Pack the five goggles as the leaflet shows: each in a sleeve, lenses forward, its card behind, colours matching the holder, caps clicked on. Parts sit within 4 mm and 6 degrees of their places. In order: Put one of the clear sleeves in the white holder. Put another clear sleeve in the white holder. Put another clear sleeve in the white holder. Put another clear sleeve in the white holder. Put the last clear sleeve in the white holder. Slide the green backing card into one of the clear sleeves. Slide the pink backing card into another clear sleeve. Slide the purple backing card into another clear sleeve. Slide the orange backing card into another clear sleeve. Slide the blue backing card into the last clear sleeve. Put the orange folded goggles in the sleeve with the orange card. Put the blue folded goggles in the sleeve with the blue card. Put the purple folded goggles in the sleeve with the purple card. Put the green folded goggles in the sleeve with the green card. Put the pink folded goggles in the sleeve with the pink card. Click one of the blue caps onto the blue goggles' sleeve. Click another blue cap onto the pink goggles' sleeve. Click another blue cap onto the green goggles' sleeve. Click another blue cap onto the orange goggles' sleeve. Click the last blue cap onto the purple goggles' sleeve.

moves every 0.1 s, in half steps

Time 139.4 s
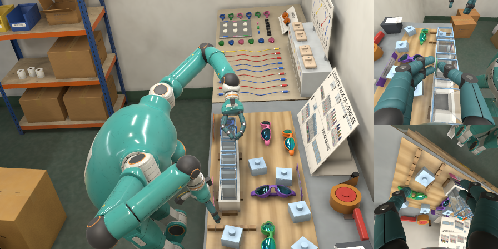C537 R491756474517596522445491583096t500441646i512555647m488555647e419720426 L521749559498555416400504505007t500513645i512489646m488490646e499719679

R510572553520410487500t500506500i500489500m500489500e516502496 L480444583513494503500m500494500
R508570552522412480500t500507500i500489500m500489500e522502497 L471452603524490505500i500497500
R508568550524418478500t500508500i500489500m500489500 L464466611532486507500
R509564545522430478500t500509500i500489500m500489500 L461478614536484506500
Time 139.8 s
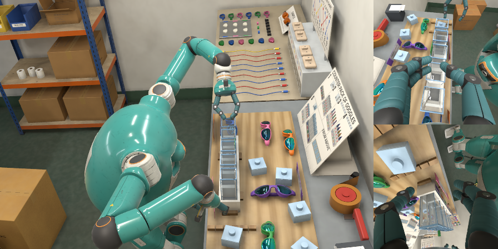C537 R493772486506589545405491530075t500449646i512541647m488541647e424720425 L515739580502567426400501497016t500517645i512484646m488484647e481713688

R510558541518446479500t500509500i500488500m500488500 L461488616536482506500
R508546533513466485500t500509499i500488499m500488499 L460492618536482506500
R504532524506484492500t500509499i500487499m500487499 L458496619538480505500
R501516512t500511500i500489500m500489500 L458498619538480505500
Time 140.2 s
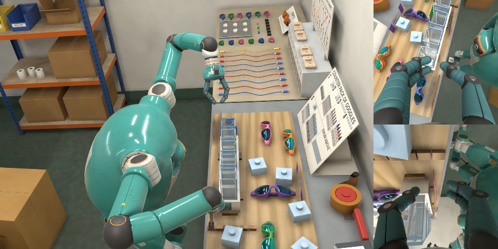C537 R494782494501584554400500502050t500460645i512527646m488527646e432719424 L507737606509584447401500483016t500517645i512484646m488484647e461712694

R499504504t500512500i500495500m500495500 L461498616538480503500e433510512
Rt500512500i500496500m500496500 L461498616537478502500e436514509
Rt500512500 L460500618537478502500
Rt500506498i500492498m500492498 L460500618537478502500
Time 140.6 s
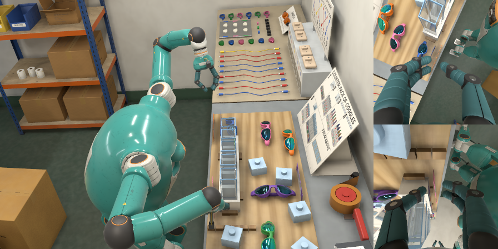C537 R494783494501584554400501502029t500475646i512521647m488521647e432719424 L498737631514595472405505469016t500517645i512484646m488484647e445715697

Rt500502500i500499500m500499500 L461500616537478500500
Rt500506498i500496499m500496499 L465500605531482499500
Rt500516495i500491497m500491497 L469500594522486499500
Rt500501500i500500501m500500501 L473502578514492499500e447524494
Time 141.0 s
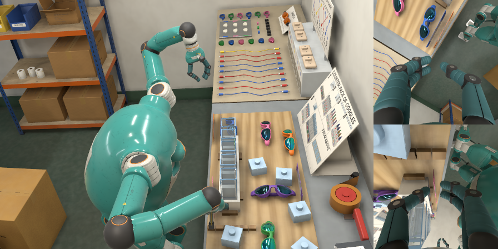C537 R494783494501584554400500502014t500483643i512515645m488515645e432719424 L491737654517598495410513459016t500517645i512484646m488484647e430718696

Rt500496502i500505501m500505501 L479500558
Ri500507502m500507502 L491500533
L498500511502498501500
hold
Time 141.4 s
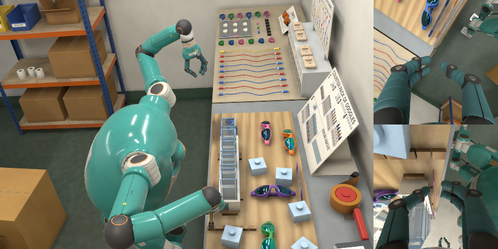C537 R494783494501584554400500502022t500480645i512519646m488519646e432718424 L488737663517598498411515458016t500517645i512484646m488484647e424721695

hold
R505524513498498500500
R510546526
R508548527
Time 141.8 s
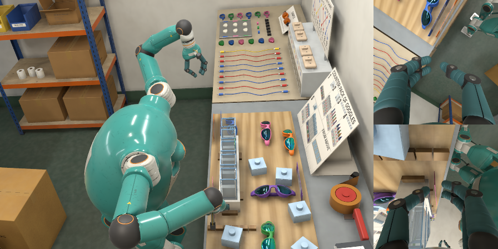C537 R495788497501585553400500501023t500480645i512519646m488519646e437718424 L488737662517599498411515457016t500517645i512484646m488484647e425721695

R503536522
R499524515
R500514508t500503500i500496500m500496500
R501506504t500504500i500495500m500495500
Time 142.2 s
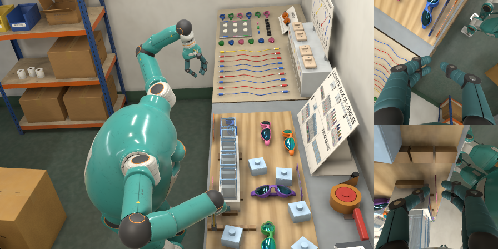C537 R496794500501585553400500501022t500480645i512519647m488519647e443718424 L488737662517599498411515457016t500517645i512484646m488484647e425721695

Rt500504500
Rt500504500i500495500m500495500
Rt500504500i500495500m500495500
Rt500504500i500495500m500495500
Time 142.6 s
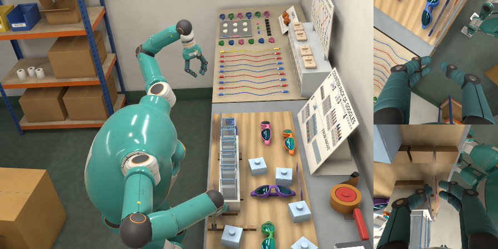C537 R496794501501585553400500501010t500485645i512513647m488513647e443718424 L488737662517599498411515457016t500517645i512484646m488484647e425721695

Rt500504500i500495500m500495500
Rt500504500i500495500m500495500
Rt500504500i500495500m500495500
Rt500504500i500495500m500495500
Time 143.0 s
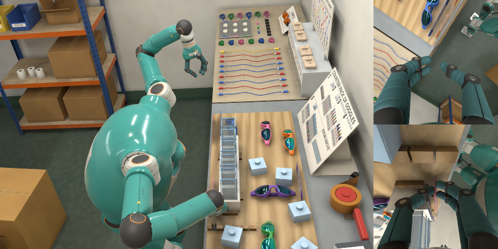C537 R496794501501585553400500501000t500490645i512507647m488507647e443718424 L488737662517599498411515457016t500517645i512484646m488484647e425721695

Rt500502500
Rt500504498i500497498m500497498
R500496500t500509495i500494496m500494496
R500476500t500512493i500491495m500491495
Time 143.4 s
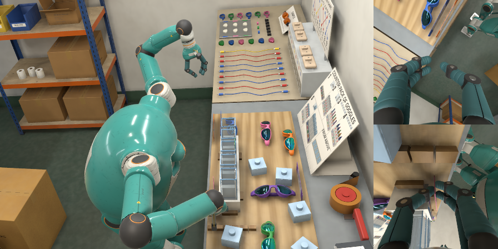C537 R496793501501585553400500501000t500491645i512506646m488506646e443718424 L488737662517599498411515457016t500517645i512484646m488484647e425721695

R500448500t500511495
R500418502
R501392504
R502380508
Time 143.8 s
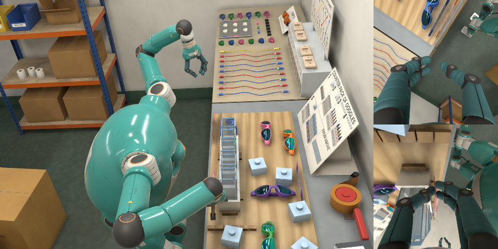C537 R496777501501585553400501501000t500492644i512505646m488506646e438717424 L488737662517599498411515457016t500517645i512484646m488484647e425721695

R503374512
R505374519501502504500
R507378523500510508500
R509386529503532520500
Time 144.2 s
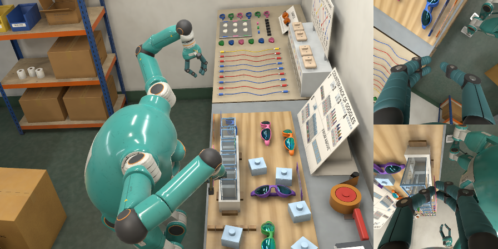C537 R497749504501585553400498505000t500492645i512505646m488506646e441713425 L488737662517599498411515457016t500517645i512484646m488484647e425721695

R510396535503556532500
R511408538506572542500e543466519
R514420542507578548500e540462521
R515430548508580550500
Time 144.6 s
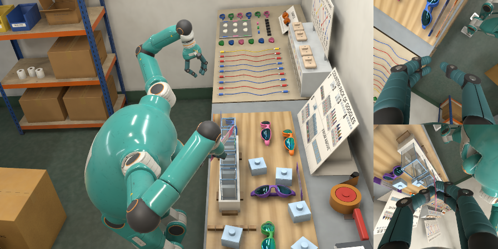C537 R500729512504583555419470550000t500492645i512506646m488506646e450706429 L488737662517599498411515457016t500517645i512484646m488484647e425721695

R517438556508580550500
R519442563508580550500e554466530
R520450569510580551500e556468536
R521458573510580551500e556470538
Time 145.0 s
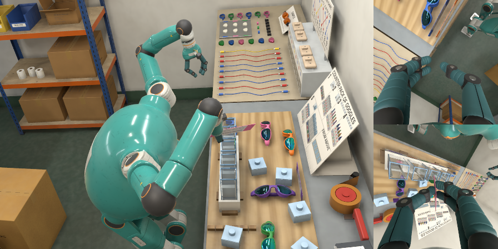C537 R504716526506582558475445580000t500492645i512506646m488506646e462698436 L488737662517599498411515457016t500517645i512484646m488484647e425721695

R522460575510580551500e557472542
R522466575512578553500e554474545
R525472578513578555500e553476549
R523476581513578555500e549476552
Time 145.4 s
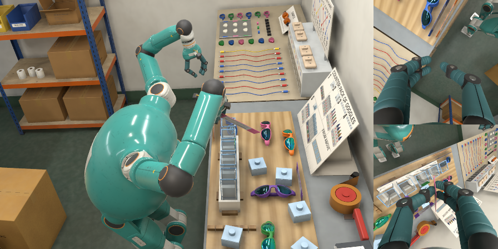C537 R509708542508580560544443569000t500492645i512506646m488506646e474692446 L488737662517599498411515457016t500517645i512484646m488484647e425721695

R524482583514578552500e545478553
R524490583514576552500e544482555
R524496583515574554500e536478557
R526502584515572554500e536482559
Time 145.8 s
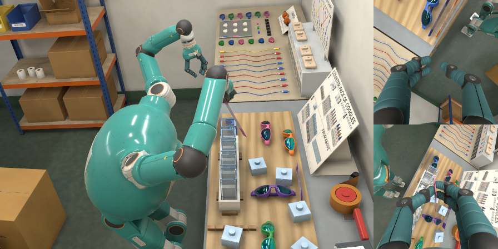C537 R514706560511577562591466525000t500492645i512506646m488506646e484687459 L488737662517599498411515457016t500517645i512484646m488484647e425721695

R524508587513566548500e531480563
R523518581511548537500
R520522569507530521500
R515526546504514509500 L500500500
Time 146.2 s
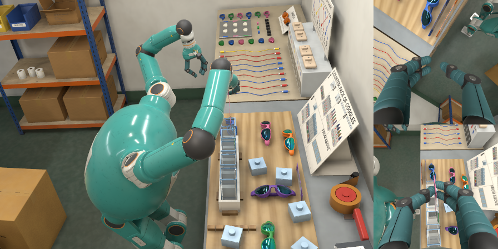C537 R519709578513576564599493488000t500492645i512506646m488506646e490684472 L488737662517599498411515457016t500517645i512484646m488484647e425721695

R508526525
R502516510502502500500
R500506502
R500500498
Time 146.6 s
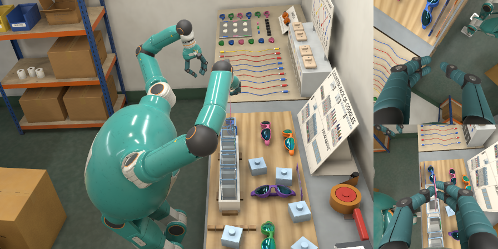C537 R521712581514575564599494486000t500492645i512506646m488506646e492684474 L488737662517599498411515457016t500517645i512484646m488484647e425721695

hold
hold
hold
R504498499500502498500
R506498501498504499500
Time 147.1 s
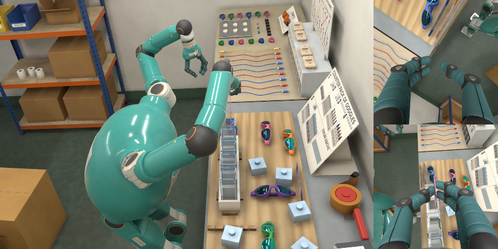C537 R521712581515575564599493485000t500492645i512506646m488506646e492684474 L488737662517599498411515457016t500517645i512484646m488484647e425721695

R506510501
R504524499
R508526498
R510520498
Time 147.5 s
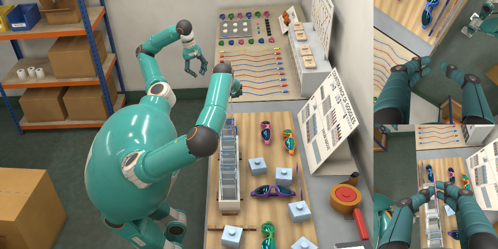C537 R522716581516576563598493484000t500492645i512506646m488506646e492685474 L488737662517599498411515457016t500517645i512484646m488484647e425721695

R514512499500498500500
R516504500500496500500
R511500504504496499500
R505500503508498500500
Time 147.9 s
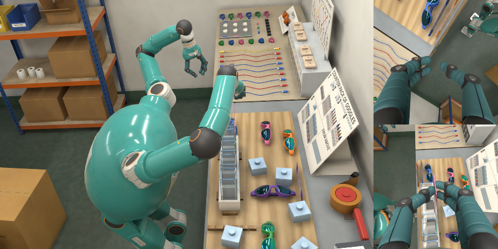C537 R525718581515575564599493486000t500492645i512506646m488505646e494687474 L488737663517599498411515457016t500517645i512484646m488484647e425721695

R502500489514498499500e493512469
R498502472520498497500
R497508462524498498500
R497514462525498500500
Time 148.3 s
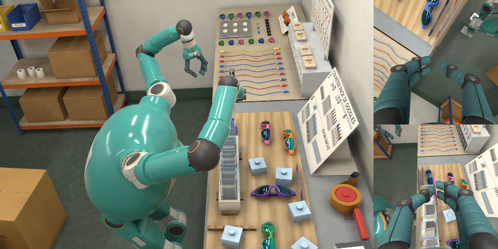C537 R525718577515565574599493486000t500492645i512506646m488505646e492692464 L488737662517599498411515457016t500517645i512484646m488484647e425721695

R498526464521500501500
R495536470518502500500
R495554479512504499500
R495574487506504499500
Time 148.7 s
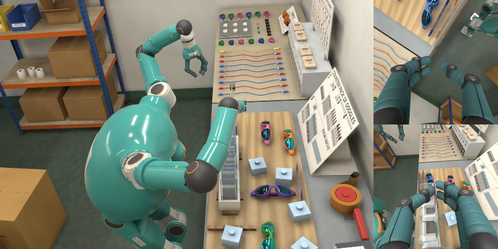C537 R524726570516555582599495484000t500492645i512506646m488505646e489701453 L488737662517598498411515457016t500517645i512484646m488484647e425721695

R497590495504504499500e499518486
R498598499e505514495
R498596499
R498586499498500500500
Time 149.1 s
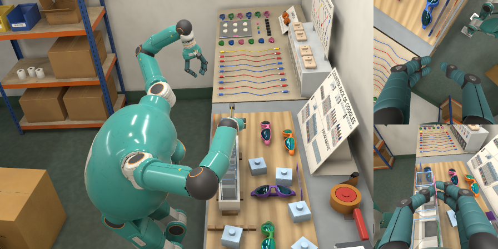C537 R523746569518553583598495482000t500492645i512506646m488505646e490705451 L488737662517598498411515457016t500517645i512484646m488484647e425721695

R500558500
R500528500
R500512500
hold
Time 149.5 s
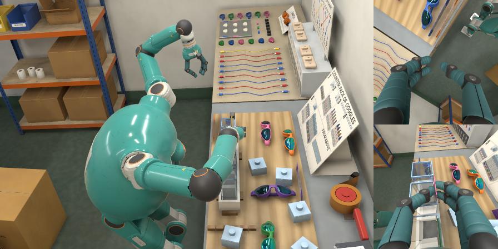C537 R523754569517554583598495482000t500492645i512505646m488505646e492707452 L488737662517599498411515457016t500517645i512484646m488484647e425721695

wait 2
R500498500t500505497i500496498m500495498
Rt500501500i500499500m500499500
Rt500499500i500502500m500502500
Rt500498500i500503500m500503500
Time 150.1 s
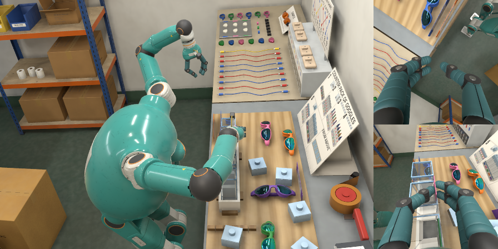C537 R523754569517554583598495482000t500490645i512507646m488507647e492706452 L488737662517599498411515457016t500517645i512484646m488484647e425721695

Rt500496500i500504500m500504500
Rt500492500i500508500m500508500
Ri500508500m500508500
Rt500496500
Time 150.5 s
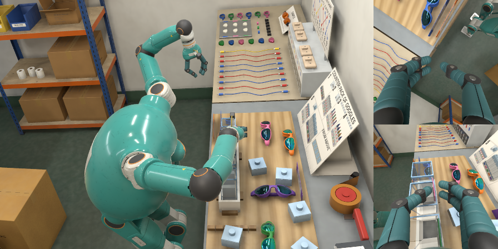C537 R523754569517554583598495482014t500483645i512514646m488514646e492706452 L488737662517599498411515457016t500517645i512484646m488484647e425721695

hold
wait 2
R500498500
R501488494
R502472483
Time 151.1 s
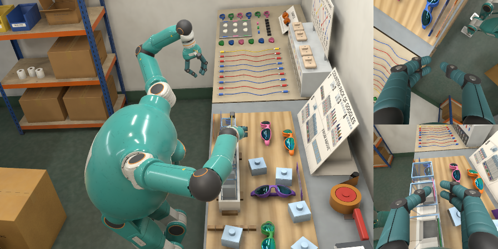C537 R523753569518554583598495482017t500483645i512516646m488516646e491707451 L488737663517599498411515457016t500517645i512484646m488484647e425721695

R518466465496494491500t500498500i500501500m500501500
R542472443490482476500
R558486431486468458500t500498500i500502500m500502500
R560496432480454441500m500502500e493540477
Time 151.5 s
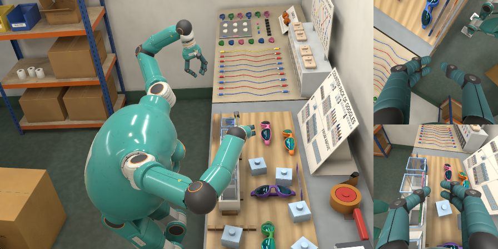C537 R531748558517556581597477496019t500481645i512517646m488517646e488714444 L488737662517599498411515457016t500517645i512484646m488484647e424721695

R556502442474446432500t500499500i500502500m500502500
R555508446473442430500
R555518446474438432500
R553524446476438432500
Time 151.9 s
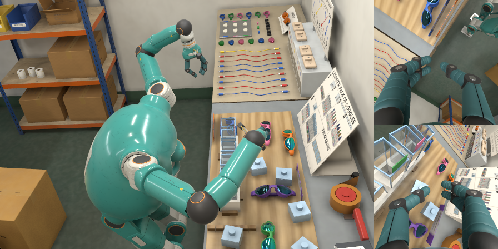C537 R543750545514564575567438540022t500480645i512519646m488519647e489721443 L488737663517598498411515457016t500517645i512484646m488484647e424721695

R554528448476436434500e514526505
R550532451477436436500e514524507
R550534451477434436500e517526510
R548536452477432438500e517526512
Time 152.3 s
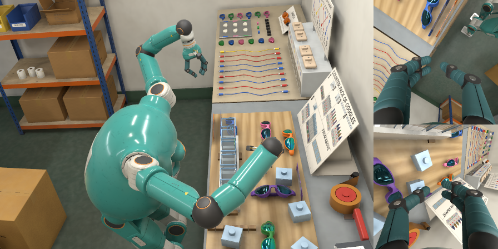C537 R554757533511571569505430571022t500480645i512519646m488519647e492727444 L488737662517598498411515457016t500517645i512484646m488484647e425721695

R548540452478430440500e520526516
R547542454478428441500e523528519
R547542454480428443500e521526518
R547544454481426445500e522524522
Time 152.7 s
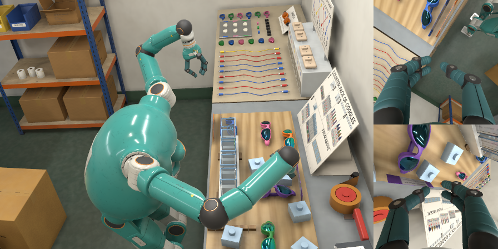C537 R564766523509578562441454566022t500480645i512519646m488519647e497733448 L488737662517599498411515457016t500517645i512484646m488484647e425721695

R547546454481426447500e522522524
R545544457482426449500
R543548457484434457500
R542544459488448466500
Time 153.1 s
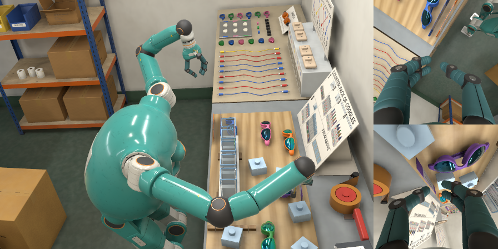C537 R574776512506583555404489527022t500480645i512519646m488519647e502739453 L488737662517599498411515457016t500517645i512484646m488484647e425721695

R535540465491466479500
R526530471495482489500
R516518482
R508508492
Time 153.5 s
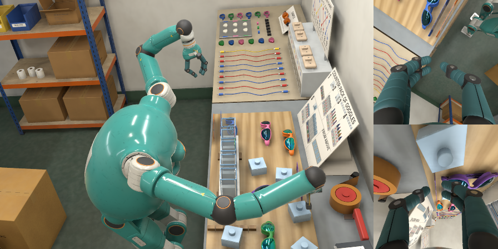C537 R579782506505585553401499510022t500480645i512519646m488519647e505742458 L488737662517599498411515457016t500517645i512484646m488484647e425721695

R502502500
hold
hold
hold
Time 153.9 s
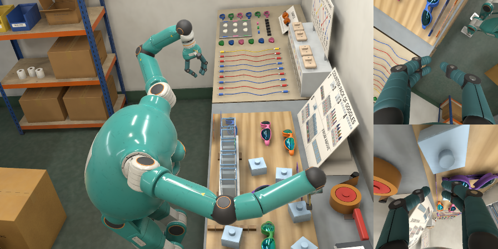C537 R580783506505585553401499511022t500480645i512519646m488519647e505742458 L488737662517599498411515457016t500517645i512484646m488484647e425721695

R502524516
R503548530
R503550532
R502536524e504512507
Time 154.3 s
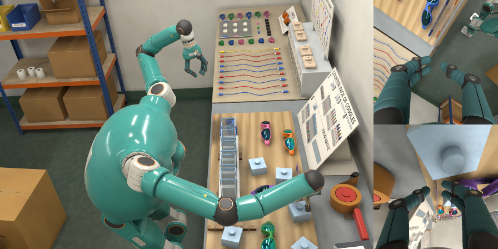C537 R580791511505585553401499511022t500480645i512519646m488519647e506746460 L488737662517599498411515457016t500517645i512484646m488484647e425721695

R500524516500500498500
R500512510t500503500i500496500m500496500
R501506504t500504500m500495500
Ri500496500m500495500
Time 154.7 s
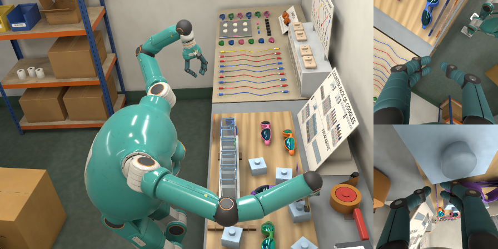C537 R580794513506585552401500511016t500483645i512516646m488516647e506747460 L488737662517599498411515457016t500517645i512484646m488484647e425722695

Rt500504500i500495500m500495500
R500498500t500504500m500495500
Rt500504500i500495500m500495500
Rt500504500i500495500m500495500
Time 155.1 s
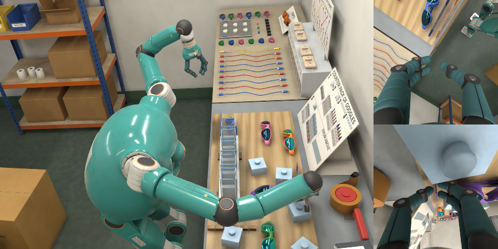C537 R580794513506585553401500511006t500488645i512511647m488510647e506747460 L488737662517599498411515457016t500517645i512484646m488484647e425722695

Rt500504500i500495500m500495500
Rt500504500i500495500m500495500
Rt500504501i500495500m500496500
Rt500499500i500499500m500499500
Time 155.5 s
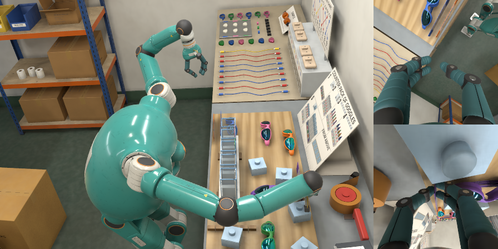C537 R580794513506585553401500511000t500491646i512507647m488506647e506747460 L488737662517599498411515457016t500517645i512484646m488484647e425722695

Rt500504498i500497498m500496498
R500498500t500509495i500493496m500492496
R498476500t500513494i500491496m500491496
R494448501500504502500m500491496
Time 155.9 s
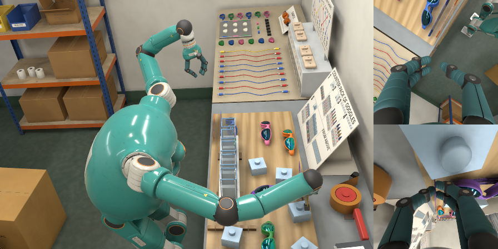C537 R580790513506585553401500511000t500492645i512506646m488505646e506746460 L488737662517599498411515457016t500517645i512484646m488484647e425722695

R480420503503520512500
R464406504504540526500
R458406506507558537500e476448467
R456414504509572545500e474448467
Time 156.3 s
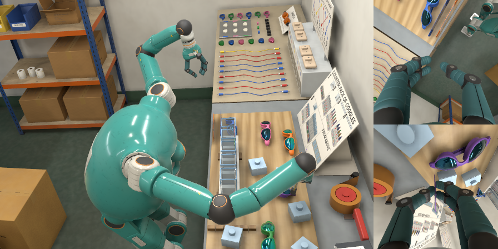C537 R573771514507584554412480543000t500492645i512506646m488505646e503737454 L488737662517599498411515457016t500517645i512484646m488484647e425722695

R456418504512580551500e469452466
R454420505512582553500
R452424507510578553500
R452420507512578553500
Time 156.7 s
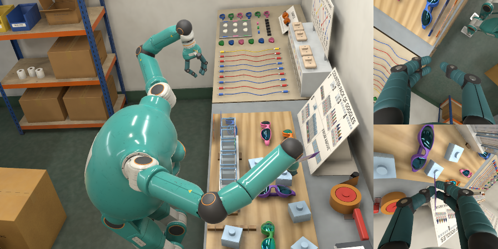C537 R563753516509582557464450579000t500492645i512506646m488505646e496727448 L488737662517599498411515457016t500517645i512484646m488484647e425722695

R450424508513578555500e466456477
R448426506513578556500e467454481
R446426506513578556500e465456483
R444428507513578556500e463456484
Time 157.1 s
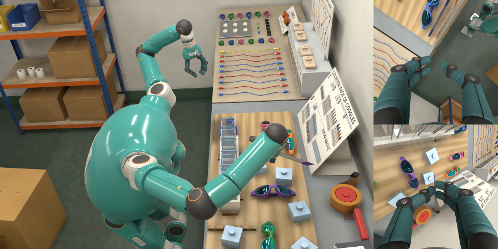C537 R551737517511580559534441573000t500492645i512506646m488505646e488717443 L488737662517599498411515457016t500517645i512484646m488484647e425721695

R442436507513576556500e461464482
R440430508515576556500e459464483
R436436509516576558500e458462485
R432438510516576558500
